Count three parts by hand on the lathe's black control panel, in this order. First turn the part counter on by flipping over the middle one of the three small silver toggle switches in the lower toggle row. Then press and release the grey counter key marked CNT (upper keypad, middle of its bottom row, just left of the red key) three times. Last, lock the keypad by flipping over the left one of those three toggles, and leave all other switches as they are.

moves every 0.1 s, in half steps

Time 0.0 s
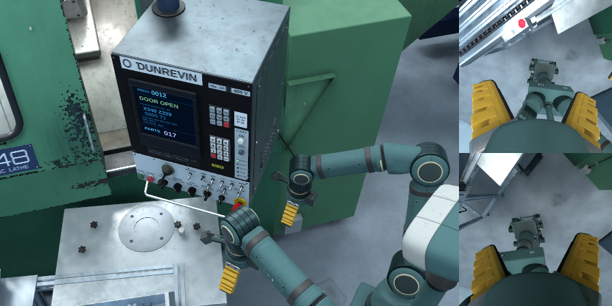C548 R550826486500600500550500586087e631756472 L505781408500600500550500586087e560755348

hold
L498502506506498498500
L495504516514496497500
L492508528522494495500
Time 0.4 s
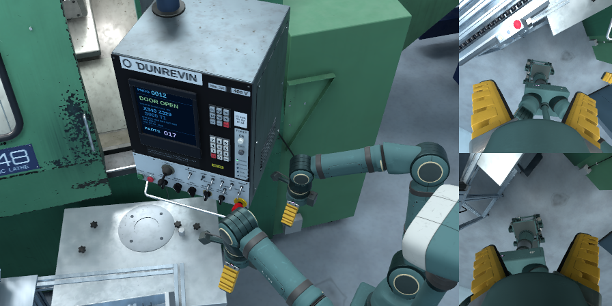C548 R550826486500600500550500586087e631756472 L504782411502600507548493587087e560755348

L492510536530492496500
L490512539534490494500
L490512539536490494500
L490512539534490494500
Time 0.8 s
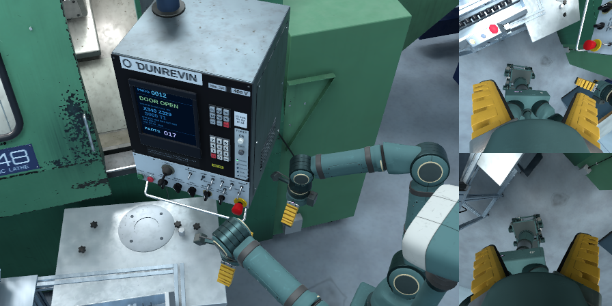C548 R550826486500600500550500586087e631756472 L503784418504596529542472586087e560755346

L490510539534490494500
L490510541536490494500
L490510539536490494500
L490510539536490494500
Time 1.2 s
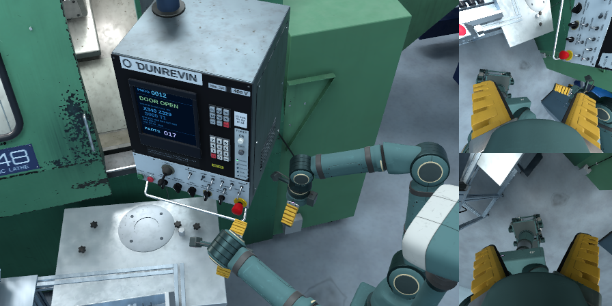C548 R550826486500600500550500586087e631756472 L500787427506585553534448579087e560755345

L490510539534490494500
L490512541536490494500
L490512541536490494500
L490510539536490494500
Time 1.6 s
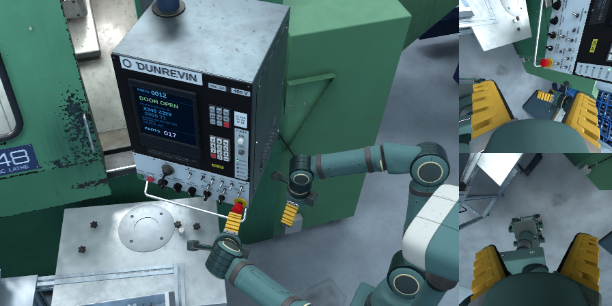C548 R550826486500600500550500586087e631756472 L498790437505565576525426563087e559756344

L490510539536490494500
L490510539536490494500
L490510539534490494500
L490512539534490494500
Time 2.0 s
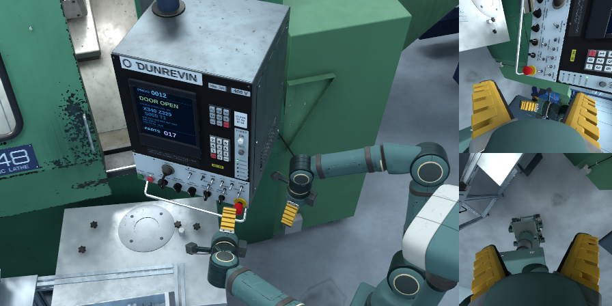C548 R550826486500600500550500586087e631756472 L496792446501543590517411543087e557756346

L490512541536490494500
L490512539536490494500
L490510539534490494500
L488510539534490494500
